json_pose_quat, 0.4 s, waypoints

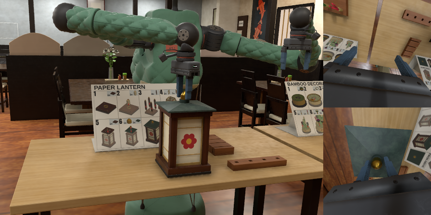R 806 -216 277, 0 0 -100, -96 -26 0, 39. L 687 346 366, 0 0 -100, 0 -100 0, 110. Base. Camera 1858 -632 473, -93 30 -21, 30 95 3
{"right": {"position": [0.806, -0.216, 0.277], "rotation": [0.000, 0.795, -0.607, 0.000], "gripper": 0.039}, "left": {"position": [0.687, 0.346, 0.366], "rotation": [0.001, 1.000, 0.000, -0.001], "gripper": 0.110}, "base": [0.000, 0.000, 0.000]}

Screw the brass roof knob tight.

{"right": {"position": [0.807, -0.215, 0.278], "rotation": [0.002, 0.974, -0.225, 0.001]}}
